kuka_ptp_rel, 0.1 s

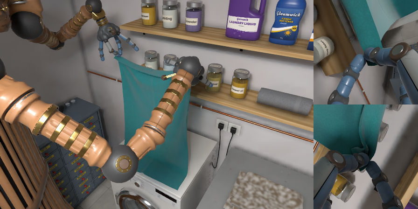R joints 28 49 -60 96 73 -61 1, 770 117 1527, 26 83 -49, 57 27 77, 1, tips 0 -6 177, 116 0 177, -1 14 178, -124 0 174. L joints -84 -62 109 145 75 -107 103, 455 429 1541, 34 -4 -94, -40 -91 -11, 0, tips 0 10 175, 116 0 177, 3 -9 176, -115 0 177. Torso joints 801. Camera 445 -861 2014, 14 83 -55, 98 -19 -3

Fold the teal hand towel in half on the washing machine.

R: PTP_REL {A1 -1.17, A2 -0.55, A3 -0.32, A4 -1.31, A5 -2.39, A6 2.09, A7 -0.23}
R: GRIP(0.0)
L: PTP_REL {A1 0.76, A2 0.21, A3 -3.51, A4 0.45, A5 -6.28, A6 1.12, A7 -2.04}
